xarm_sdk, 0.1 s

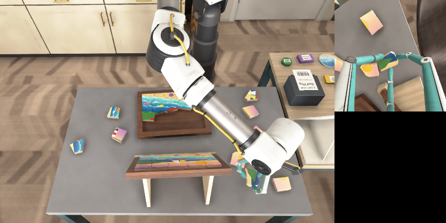R 657 -299 884, 0 0 -100, 0 -100 0, 38, tips 0 -27 199, 21 12 199, -21 13 199. Base. Camera 766 -687 1734, -48 29 -83, 53 85 -2
arm.set_servo_cartesian([656.6, -299.0, 884.5, -179.7, 0.0, 0.2])
arm.set_gripper_position(184)
arm.move_thumb(0.0, -26.7, 199.4)
arm.move_index(21.3, 12.3, 199.1)
arm.move_middle(-21.1, 12.8, 199.5)
base.move(0.0, 0.0, 0.0)

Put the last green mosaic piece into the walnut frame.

arm.set_servo_cartesian([629.3, -262.6, 885.9, -179.7, 0.1, 10.7])
arm.set_gripper_position(113)
arm.move_thumb(0.0, -21.2, 198.3)
arm.move_index(15.4, 9.1, 197.5)
arm.move_middle(-13.7, 7.9, 197.6)
base.move(-0.2, 0.0, 0.0)
